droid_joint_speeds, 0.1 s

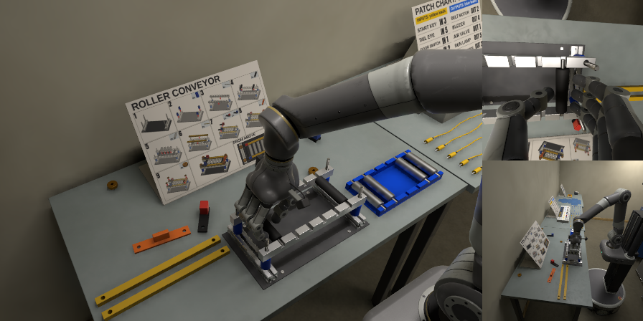R joints -11 6 11 122 -10 59 -88, 448 178 916, 1 10 -99, -1 99 10, 31, tips 0 -28 176, 30 26 179, 0 27 179, -30 26 178. Torso joints 630. Base. Camera -20 523 1635, 64 -38 -67, -52 -85 -1

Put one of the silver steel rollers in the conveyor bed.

[0.02, -0.16, 0.00, -0.14, -0.10, 0.36, -0.12, 0.79, 0.000, 0.000, 0.000, 0.000, 0.000, 0.000, 0.000, 0.000, 0.000, 0.000, 0.000, 0.000, 0.000, 0.000, 0.000, 0.00]
